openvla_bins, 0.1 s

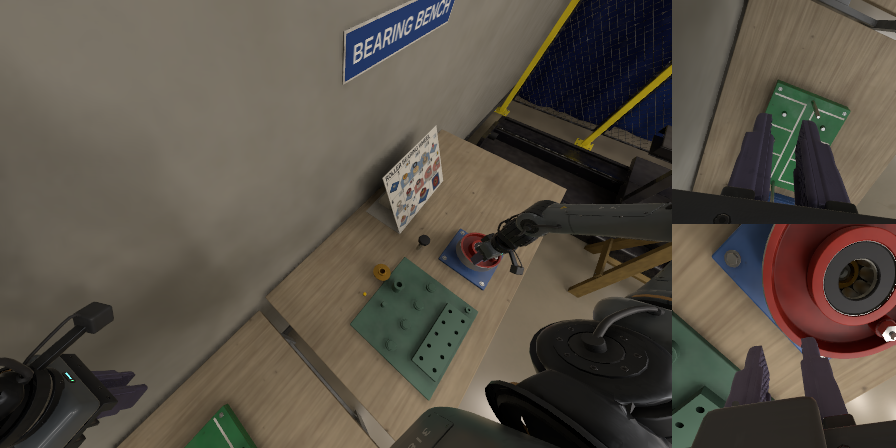R 525 128 820, 0 50 86, 95 -26 16, 28. L -310 244 330, 0 51 86, 86 44 -27, 21. Base. Head -34 59. Camera 1761, 0 -51 -86

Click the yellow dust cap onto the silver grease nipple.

108 134 127 128 125 122 76 128 128 128 128 128 128 56 128 128 128 128 128
